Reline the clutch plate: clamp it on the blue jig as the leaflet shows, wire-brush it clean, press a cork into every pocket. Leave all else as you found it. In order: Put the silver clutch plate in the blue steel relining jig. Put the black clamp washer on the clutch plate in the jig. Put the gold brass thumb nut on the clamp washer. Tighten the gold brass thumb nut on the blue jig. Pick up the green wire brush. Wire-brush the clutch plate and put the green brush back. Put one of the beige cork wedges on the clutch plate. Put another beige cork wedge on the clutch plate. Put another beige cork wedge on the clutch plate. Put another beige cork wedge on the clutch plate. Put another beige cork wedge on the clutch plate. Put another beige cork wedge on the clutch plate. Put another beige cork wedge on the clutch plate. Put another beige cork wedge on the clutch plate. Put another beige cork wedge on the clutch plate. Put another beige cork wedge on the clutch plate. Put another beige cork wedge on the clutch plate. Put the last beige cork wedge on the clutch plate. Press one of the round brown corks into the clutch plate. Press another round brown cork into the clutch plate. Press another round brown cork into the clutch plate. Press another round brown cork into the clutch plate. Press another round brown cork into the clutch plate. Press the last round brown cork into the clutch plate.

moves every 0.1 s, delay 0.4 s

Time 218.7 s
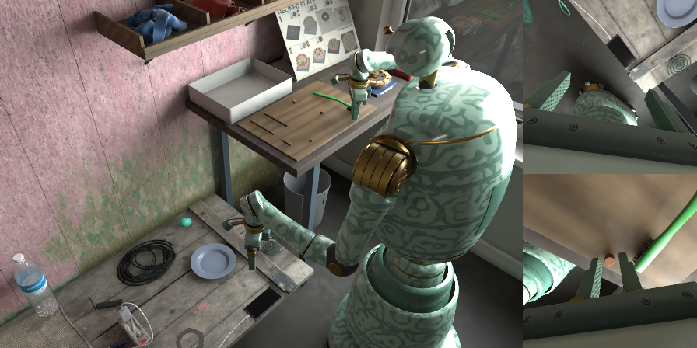C541 R583723590501600500502500600027e652674605 L492778472500600499515501599110e552733433

hold
hold
hold
hold
hold
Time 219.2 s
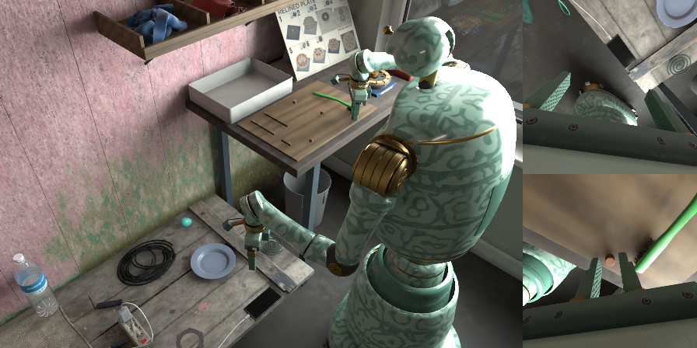C541 R583723590500600500501500600027e653674605 L492778472500600499515501599110e552733433

hold
R501489500
R501478502
R504471512
R509470524
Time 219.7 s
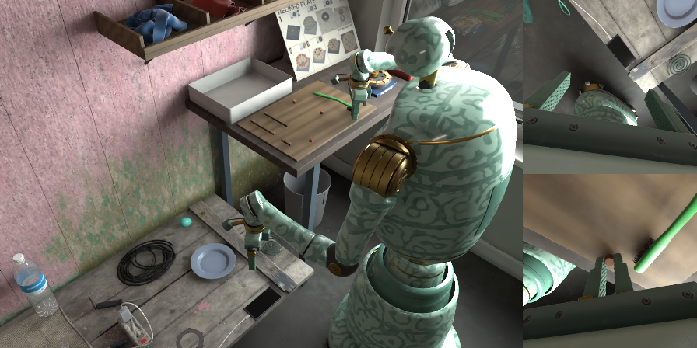C541 R583723590500600500502500600013e653674605 L492778472500600499515501599110e552733433

R514480539
R517490551
R519496556
R520497557
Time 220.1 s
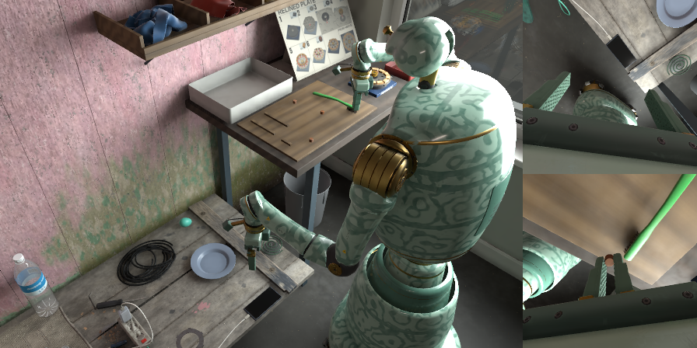C541 R584713594500600500501500600013e654670606 L492778472500600499515501599110e552733433

R520497557
R519497558502501500500
R519497556
R518498552
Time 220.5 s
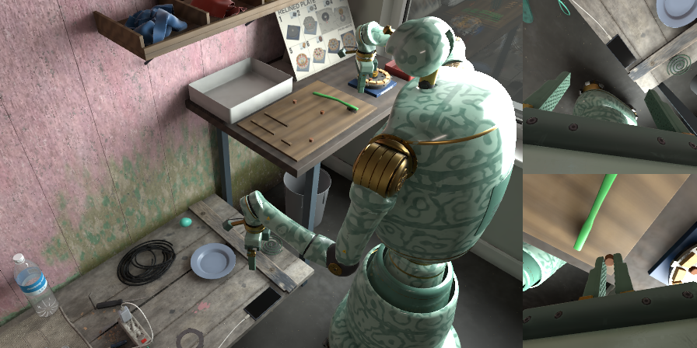C541 R591709616501600499501501600013e661665605 L492778472500600499515501599110e552733433

R515501544
R512507535
R508512523
R503515512
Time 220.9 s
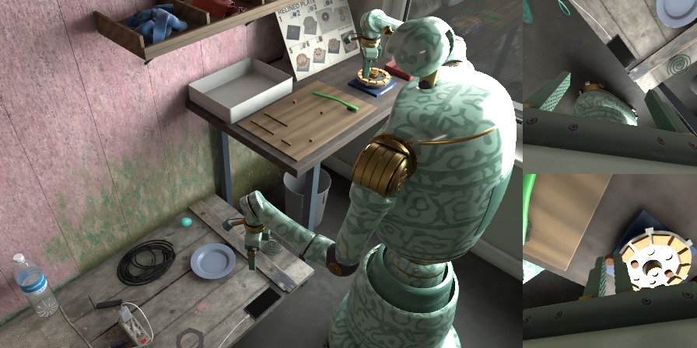C541 R600708641500600499502501600013e661665605 L492778472500600499515501599110e552733433

R501510504
hold
hold
R500504500
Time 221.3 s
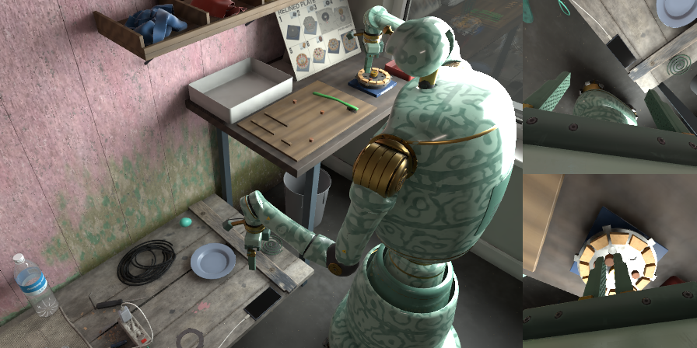C541 R604711654501600500502500600013e657667606 L492778472500600499515501599110e552733433

R500508500
R500507499
R500504499
R499502500
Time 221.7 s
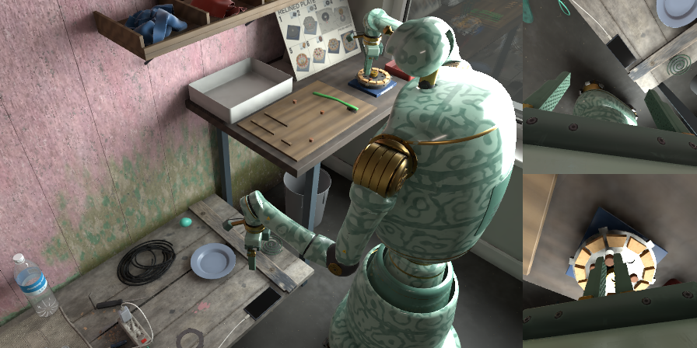C541 R604713655501600501502499600013e656668606 L492778472500600499515501599110e552733433

R498502500
R499503500
R501504500
hold
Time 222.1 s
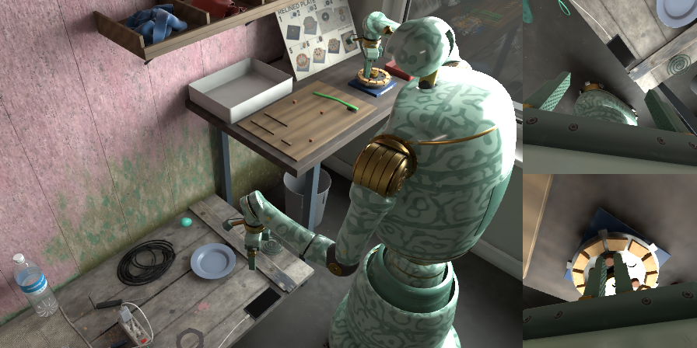C541 R604716655501600501502499600013e657669605 L492778472500600499515501599110e552733433

hold
hold
R500501500
R500499500
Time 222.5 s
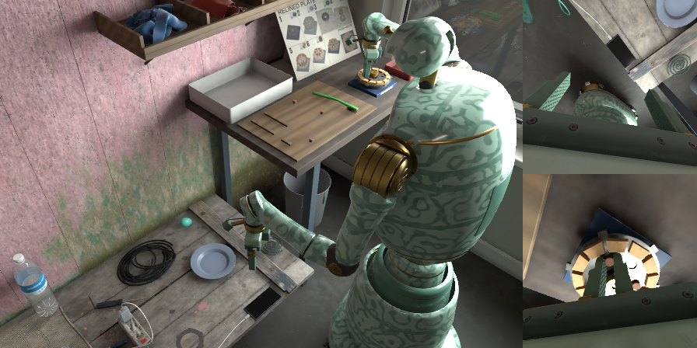C541 R604717655500600501502499600013e656669605 L493778472500600499515501599110e552733433

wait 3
R500500500
R500501500500500500514
R500502500500500500506
R500499500
R499488498
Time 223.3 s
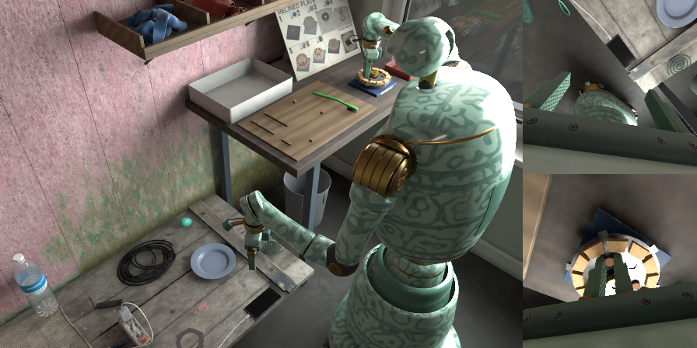C541 R604717655501600500502500600013e656669606 L492778472500600499515501599110e552733433

R496477494500500500508
R486477483
R475483471
R465492462
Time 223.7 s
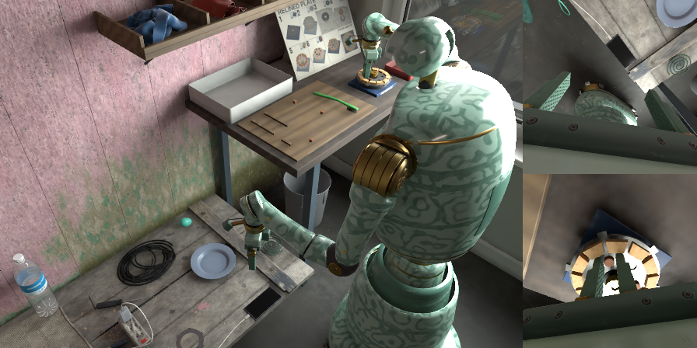C541 R604717655501600500502500600019e656669606 L492778472500600499515501599110e552733433

R460499455
R458503452
R458503452e475509503
R458503452
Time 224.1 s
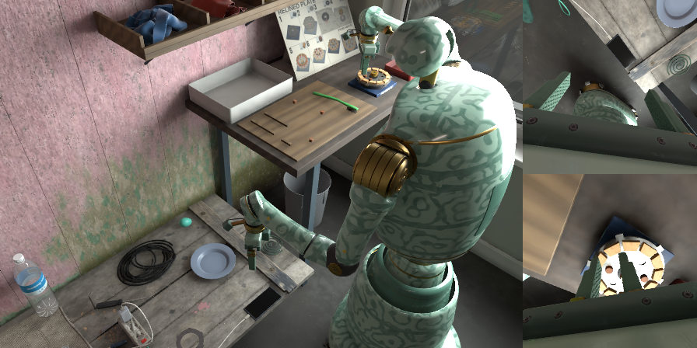C541 R598708648501600501502499600027e655666606 L493778472500600499515501599110e552733433

R458503453
R459502454
R462503456
R468507463
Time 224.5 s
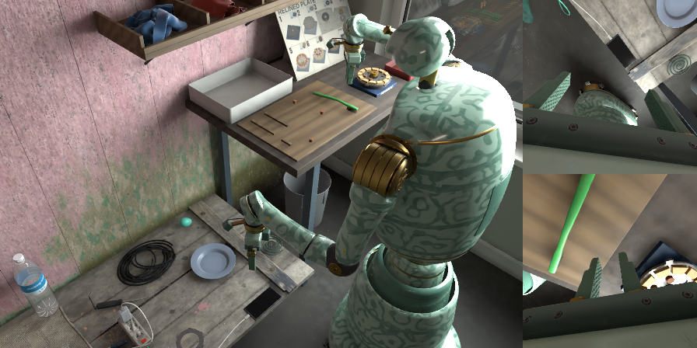C541 R580709628501600501502499600027e647669607 L493778472500600499515501599110e552733433

R474511471
R484515482
R493516491e493514495
R498511496
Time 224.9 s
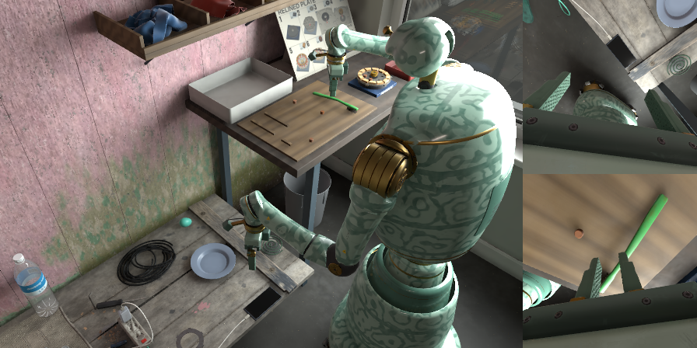C541 R562710607501600501503499600027e632670608 L492778472500600499515501599110e552733433

hold
hold
hold
hold
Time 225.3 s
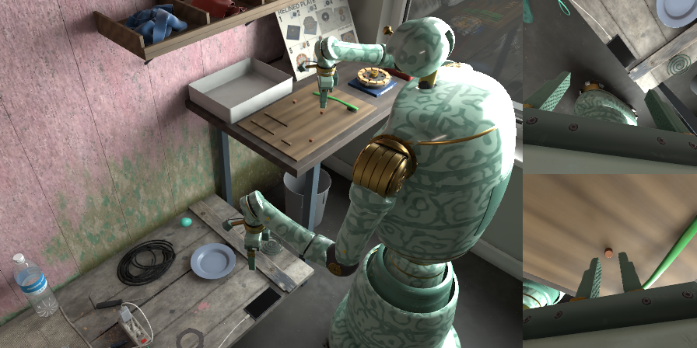C541 R554716598501600501502499600027e624675606 L492778472500600499515501599110e552733433

hold
R501505500
R501511500
R500511500
R500508500
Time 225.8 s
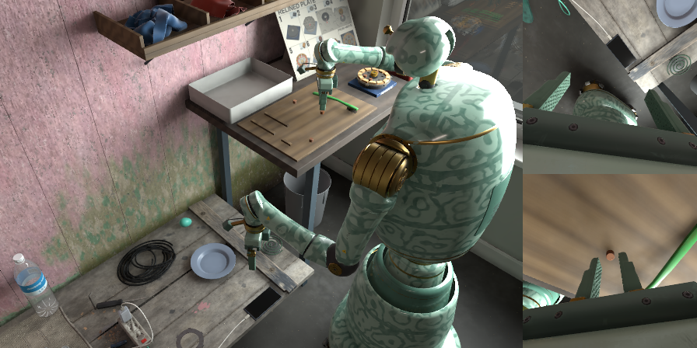C541 R553717598500600500502500600027e624676605 L492778472500600499515501599110e552733433

R500506500
R500504500
hold
hold
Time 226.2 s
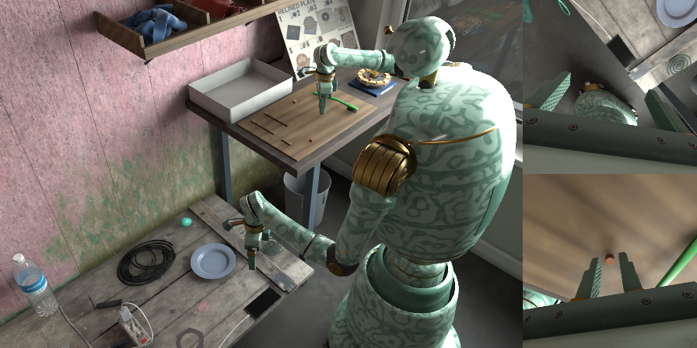C541 R554722598501600500502500600027e624678605 L492778472500600499515501599110e552733433

R500500499500500499480
hold
hold
R501499500
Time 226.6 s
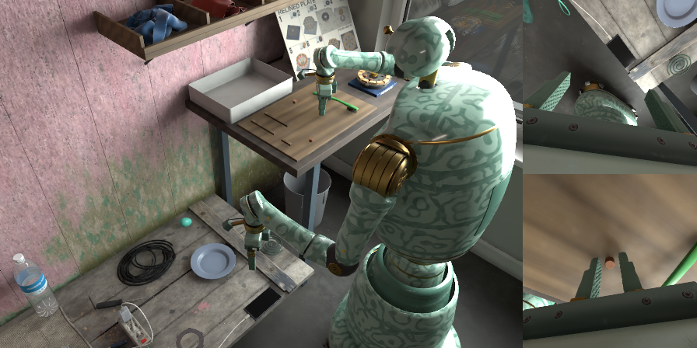C541 R553723598500600500502500600027e624679604 L492778472500600499515501599110e552733433

hold
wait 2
R501488500
R503477502
R511471509
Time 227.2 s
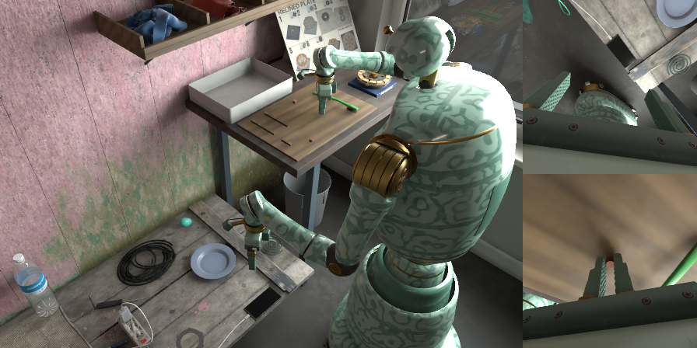C541 R554723598501600500502500600013e624679604 L492778472500600499515501599110e552733433

R522471518
R535480529
R545491537e544495503
R549497540500500500500
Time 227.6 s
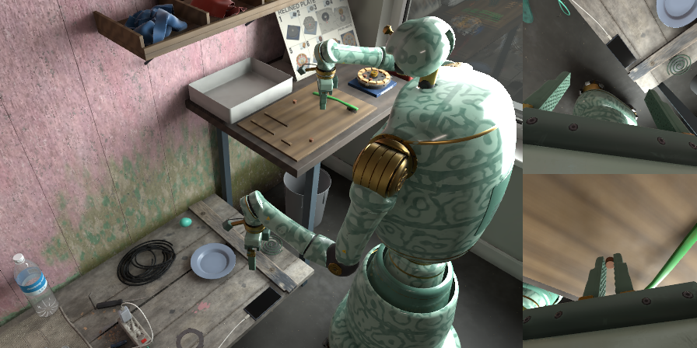C541 R555717599501600501502499600013e624676605 L492778472500600499515501599110e552733433

R549497540
R548496540
R548497540
R548497540
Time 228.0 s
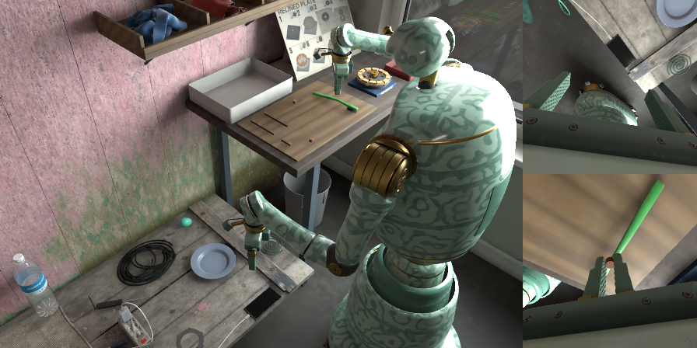C541 R571710613501600500502500600013e638670608 L493778472500600499515501599110e552733433

R548497540
R547497539
R545497537
R539501532501499500500
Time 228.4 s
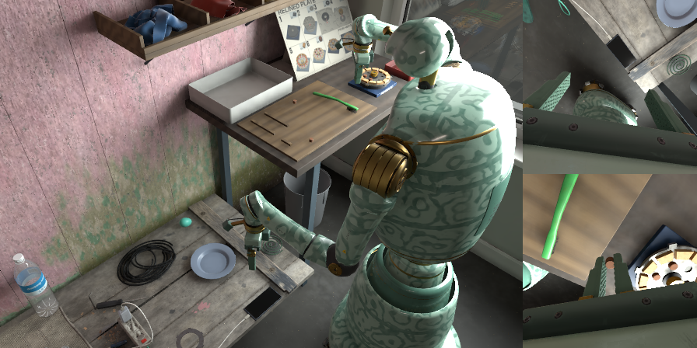C541 R593708631501600500502500600013e657667606 L492778472500600499515501599110e552733433

R531506525
R520512516
R510515508
R503510503
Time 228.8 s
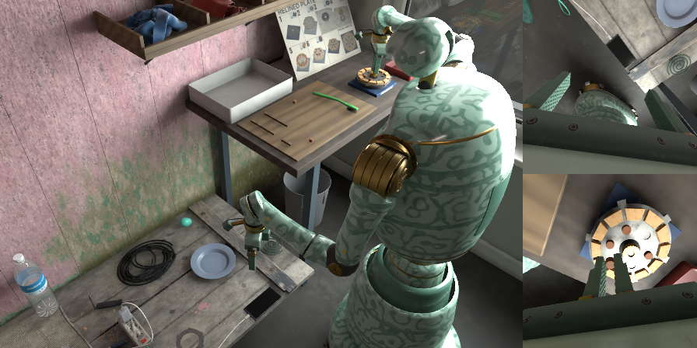C541 R613707648501600500502500600013e667663603 L492778472500600499515501599110e552733433

hold
hold
hold
R500503499
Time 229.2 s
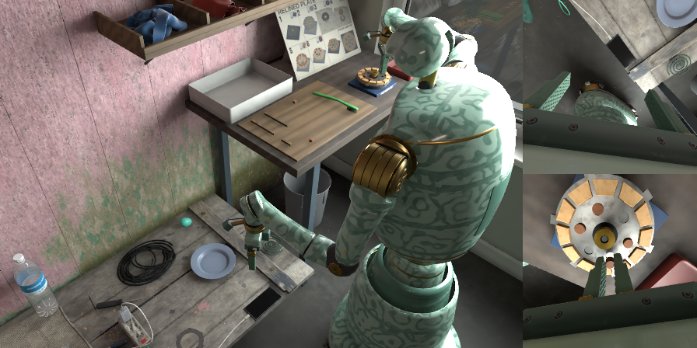C541 R621713655501600500501500600013e669662602 L492778472500600499515501599110e552733433

R501507499
R501507499
R500505499
R499503500
R498502500
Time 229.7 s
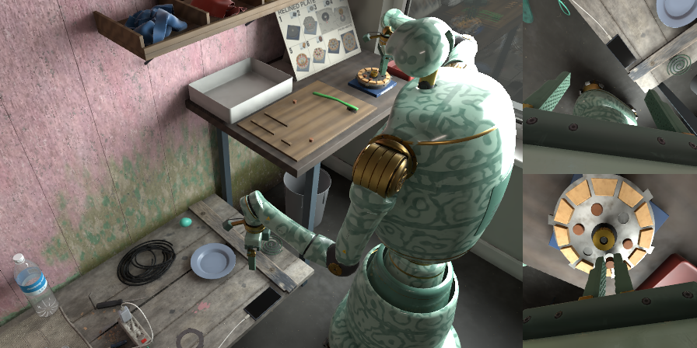C541 R621714655501600501501499600013e669663602 L492778472500600499515501599110e552733433

R499502499
R500503499
hold
R500503499
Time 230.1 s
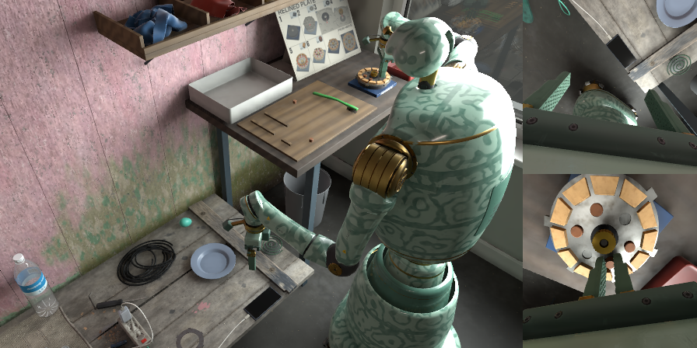C541 R620716655501600501501499600013e669663602 L492778472500600499515501599110e552733433

hold
hold
R500500500
R500499500
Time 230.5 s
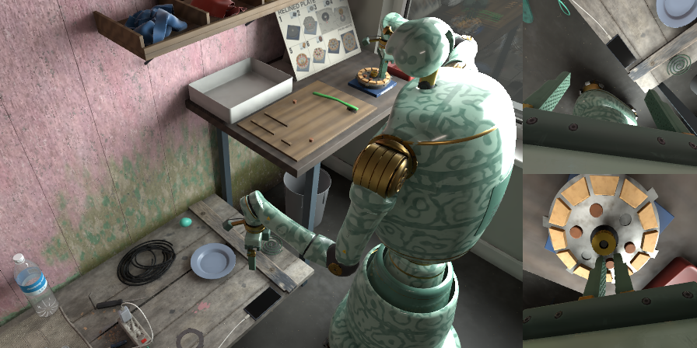C541 R621717655501600501501499600013e670663602 L493778472500600499515501599110e552733433

R500498500
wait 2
R500500500
R500501500500500500515
R500501500500500500506
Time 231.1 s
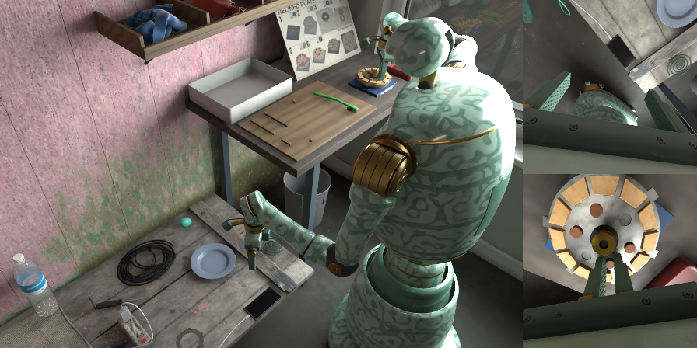C541 R621717655501600501501499600013e669663602 L493778472500600499515501599110e552733433

hold
hold
hold
hold
hold
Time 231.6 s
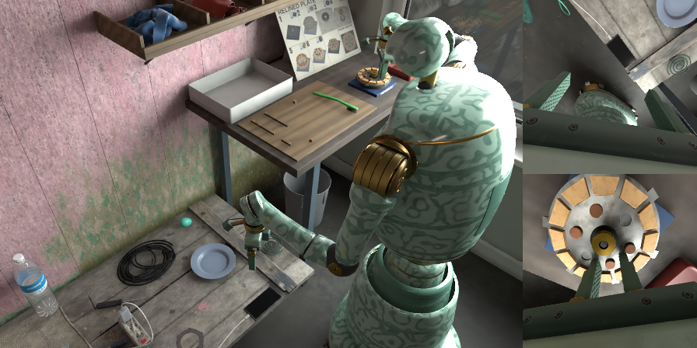C541 R620717655501600500501500600028e669663602 L492778472500600499515501599110e552733433

hold
R500498499
R498488499500501500500
R494478497500502500508
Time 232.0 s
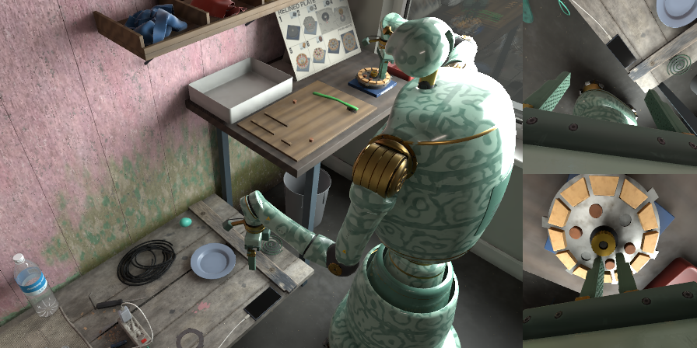C541 R620717655501600501501499600019e669663602 L492778472500600499515501599110e552733433

R482477492500505500500
R468482487500509500500
R455491483500513500500
R447499479500516500500
R445502477500518500500
